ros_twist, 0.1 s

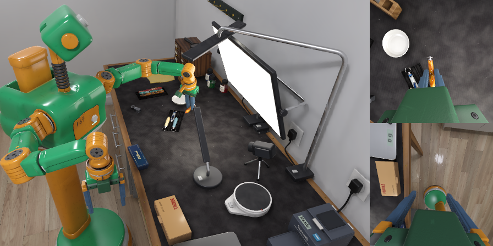R 391 -229 175, 0 -1 -100, -71 -71 1, 80. L 318 500 73, -2 25 -97, 100 -8 -4, 14. Camera 818 -643 902, -33 73 -60, 90 44 4

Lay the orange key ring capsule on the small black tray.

right_twist: {linear: {x: 0.000, y: 0.000, z: 0.000}, angular: {x: 0.00, y: 0.00, z: 0.00}}
right_gripper: {position: 0.080}
left_twist: {linear: {x: -0.133, y: -0.010, z: -0.009}, angular: {x: -0.02, y: -0.18, z: 1.04}}
left_gripper: {position: 0.012}
